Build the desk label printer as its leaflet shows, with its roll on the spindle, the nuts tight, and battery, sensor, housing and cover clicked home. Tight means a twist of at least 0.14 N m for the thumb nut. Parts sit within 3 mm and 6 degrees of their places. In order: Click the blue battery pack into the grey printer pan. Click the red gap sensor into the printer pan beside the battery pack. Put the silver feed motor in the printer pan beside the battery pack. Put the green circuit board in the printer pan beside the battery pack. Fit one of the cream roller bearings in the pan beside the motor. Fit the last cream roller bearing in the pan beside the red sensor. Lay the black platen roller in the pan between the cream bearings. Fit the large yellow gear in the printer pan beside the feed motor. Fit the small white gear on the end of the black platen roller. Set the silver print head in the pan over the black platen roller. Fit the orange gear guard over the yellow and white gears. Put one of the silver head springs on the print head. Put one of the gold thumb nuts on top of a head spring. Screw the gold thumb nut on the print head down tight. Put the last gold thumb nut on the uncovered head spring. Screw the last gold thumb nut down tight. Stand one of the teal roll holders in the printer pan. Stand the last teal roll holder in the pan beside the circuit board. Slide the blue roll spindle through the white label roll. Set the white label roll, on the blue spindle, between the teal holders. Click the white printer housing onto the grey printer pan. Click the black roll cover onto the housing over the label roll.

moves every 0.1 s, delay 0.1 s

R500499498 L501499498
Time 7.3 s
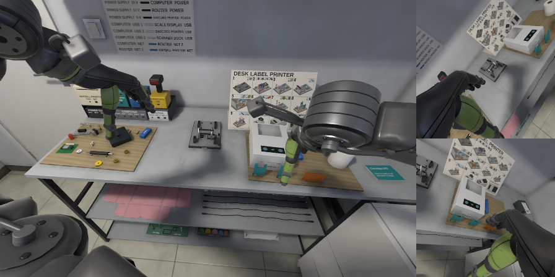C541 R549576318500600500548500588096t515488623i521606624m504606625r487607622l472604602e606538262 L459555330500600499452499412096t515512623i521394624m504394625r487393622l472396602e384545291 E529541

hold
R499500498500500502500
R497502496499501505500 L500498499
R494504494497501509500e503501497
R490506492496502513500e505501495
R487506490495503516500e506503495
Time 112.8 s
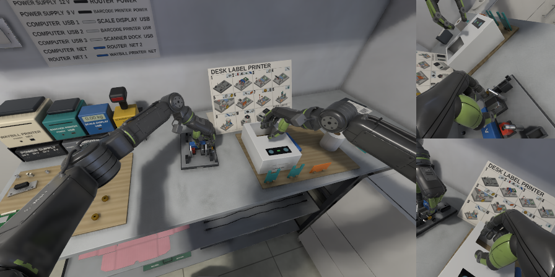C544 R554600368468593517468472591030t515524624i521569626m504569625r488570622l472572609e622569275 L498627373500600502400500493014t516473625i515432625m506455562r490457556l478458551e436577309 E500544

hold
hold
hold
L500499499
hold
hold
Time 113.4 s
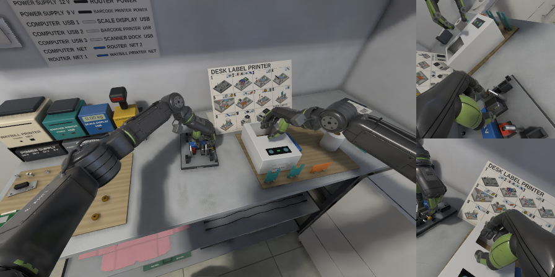C544 R554600368468593517468472591030t515524624i521569626m504569625r488570622l472572609e622569275 L498627373500600502400500493014t515473625i515432625m506455562r490457556l478458551e436577309 E500544

hold
L499499499500498499500
L499499499500497498500
L499501498500498498500
L499503498499498498500
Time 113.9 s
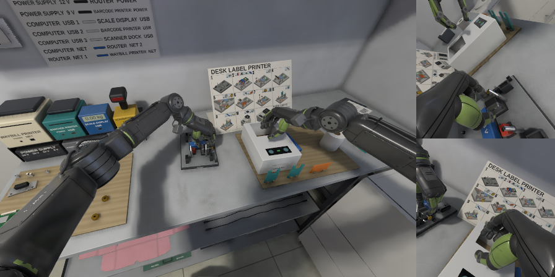C544 R554600368468593517468472591030t515524624i521569626m504569625r488570622l472572609e622569275 L498627373501600502400501491014t515473625i515432625m506455562r490457556l478458551e435578309 E500544

L499505499
L499507499499500499500
L499498499
L499498498
hold
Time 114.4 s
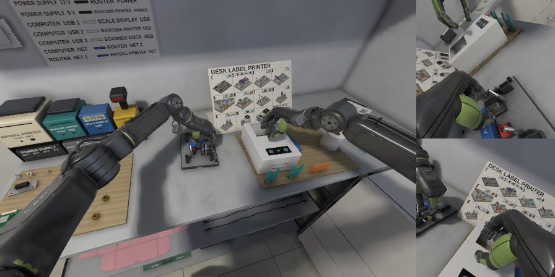C544 R554600368468593517468472591030t515524624i521569626m504569625r488570622l472572609e622569275 L498627374503600501401503489014t514473625i515432625m506455562r490457556l478458551e436578309 E500544

hold
hold
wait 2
L498500499
hold
L499500498
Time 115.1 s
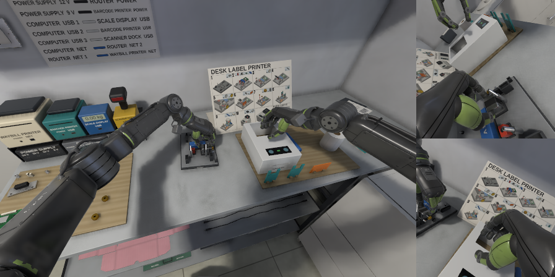C544 R554600368468593517468472591030t515524624i521569626m504569625r488570622l472572609e622569275 L498627373503600501401503489014t514473625i515432625m506455562r490457556l478458551e435578309 E500544

hold
L500500498
L500500499
hold
L499500500
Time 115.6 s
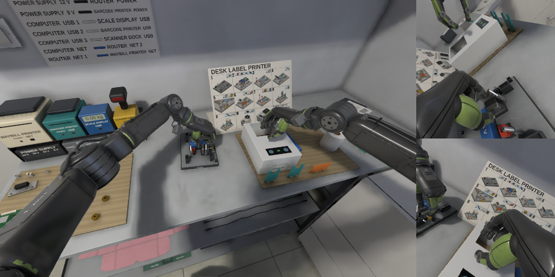C544 R554600368468593517468472591030t515524624i521569626m504569625r488570622l472572609e622569275 L498627373503600501401503489014t514473625i515432625m506455562r490457556l478458551e435578309 E500544

hold
L498500499
hold
L498500498
L499500498
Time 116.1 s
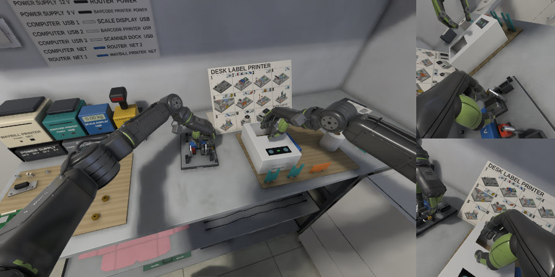C544 R554600368468593517468472591030t515524624i521569626m504569625r488570622l472572609e622569275 L498627374503600501401503489014t514473625i515432625m506455562r490457556l478458551e435578309 E500544

hold
hold
hold
L500502499
L500504499
L499505499
